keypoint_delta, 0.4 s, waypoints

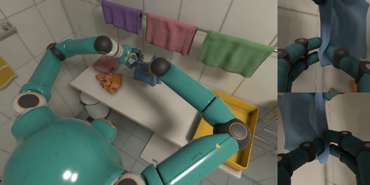R 57 549 585, -5 67 74, 41 -66 63, 0, tips 0 -8 143, 12 8 145, -12 11 146. L -14 549 629, 59 71 39, -40 67 -62, 3, tips 0 9 144, 12 -10 146, -12 -11 146. Base. Camera 1667, -2 79 61, 100 2 0

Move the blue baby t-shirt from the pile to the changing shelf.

R499500501502496502498502497t500510495i500491496m500490496 L499500501502497502498503497t500495498i500503498m500504498 B500480500
